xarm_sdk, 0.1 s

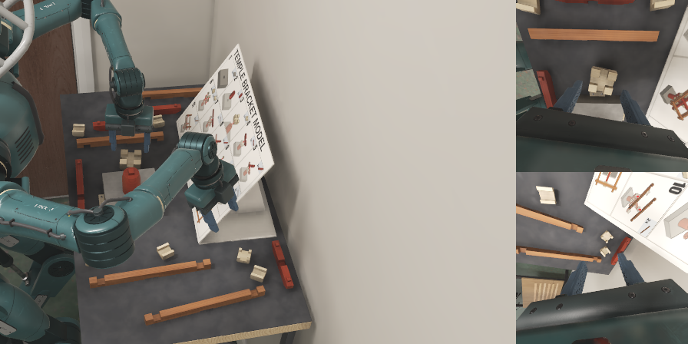R 523 -226 1015, 30 -9 -95, 77 61 19, 56. L 364 111 913, 0 0 -100, 98 -22 0, 70. Base. Camera 233 -1152 2200, 24 64 -73, 96 -24 11
right.set_servo_cartesian([523.2, -225.8, 1014.7, 168.8, 14.5, 125.5])
right.set_gripper_position(434)
left.set_servo_cartesian([364.5, 110.6, 912.5, -179.8, -0.1, 77.6])
left.set_gripper_position(539)
base.move(0.0, 0.0, 0.0)

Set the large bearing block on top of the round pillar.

right.set_servo_cartesian([557.5, -257.0, 1000.8, 167.3, 11.2, 117.2])
left.set_servo_cartesian([365.4, 111.6, 908.5, -180.2, -0.1, 78.6])
